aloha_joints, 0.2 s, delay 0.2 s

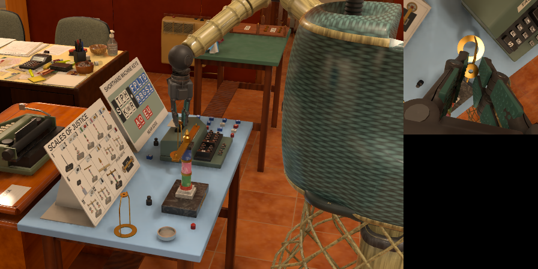R joints 110 49 53 119 -89 -65 118, 632 -215 217, 0 1 -100, -80 -61 0, 18. Torso joints 802. Base. Camera -141 1404 997, 35 -83 -42, -92 -40 3
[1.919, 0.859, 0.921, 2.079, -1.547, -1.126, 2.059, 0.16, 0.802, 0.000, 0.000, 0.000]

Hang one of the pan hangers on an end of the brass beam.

[1.944, 0.890, 0.927, 2.137, -1.550, -1.151, 1.783, 0.09, 0.806, 0.000, 0.000, 0.000]
